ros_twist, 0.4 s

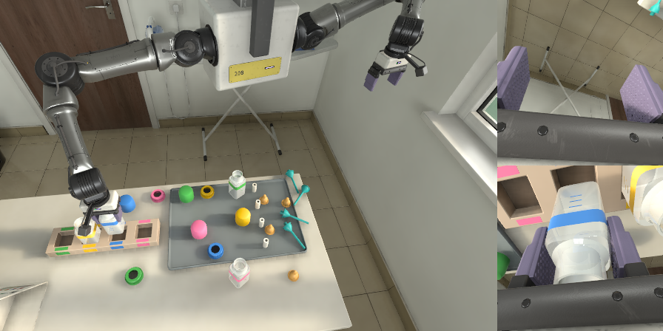R 345 -612 133, 0 0 -100, -26 -96 0, 51. L 355 346 429, 0 0 -100, 0 -100 0, 94. Base. Camera 932 -425 940, -58 30 -76, 40 92 5

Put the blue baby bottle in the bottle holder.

right_twist: {linear: {x: 0.030, y: -0.007, z: -0.013}, angular: {x: 0.01, y: -0.02, z: 0.00}}
right_gripper: {position: 0.041}
left_twist: {linear: {x: 0.000, y: 0.000, z: 0.000}, angular: {x: 0.00, y: 0.00, z: 0.00}}
left_gripper: {position: 0.094}
cmd_vel: {linear: {x: 0.000, y: 0.000}, angular: {z: 0.000}}
